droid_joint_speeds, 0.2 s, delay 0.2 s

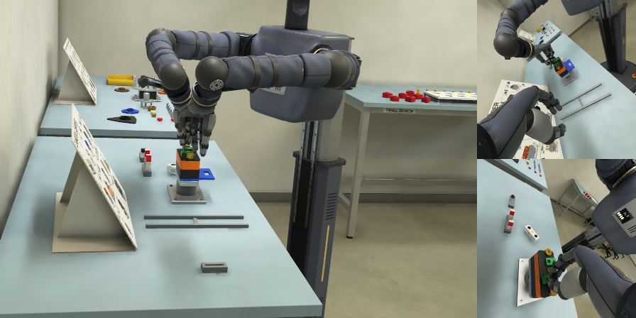R joints 94 2 -101 72 123 -108 -139, 441 7 1027, -2 4 -100, -87 -49 0, 9, tips 15 34 124, 24 57 125, 6 57 125, -10 42 56, -22 42 51. L joints 100 42 -104 56 137 -92 -97, 582 291 1088, 0 0 -100, 34 94 0, 26, tips 14 -26 124, 24 -67 125, 6 -67 125, -10 -40 66, -22 -39 60. Torso joints 752. Base. Camera 1465 1550 1490, -60 -76 -27, -79 60 8

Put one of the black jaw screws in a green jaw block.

[-0.02, 0.00, -0.01, -0.02, -0.02, 0.01, -0.02, 1.00, 0.000, 0.000, 0.000, 0.000, 0.000, 0.000, 0.000, 0.000, 0.000, 0.000, 0.000, 0.000, 0.000, 0.000, 0.000, 0.00, -0.01, 0.00, 0.00, 0.00, 0.00, 0.00, 0.73, 0.000, 0.000, 0.000, 0.000, 0.000, 0.000, 0.000, 0.000, 0.000, 0.000, 0.000, 0.000, 0.000, 0.000, 0.000, 0.000, 0.000, 0.000, 0.00]
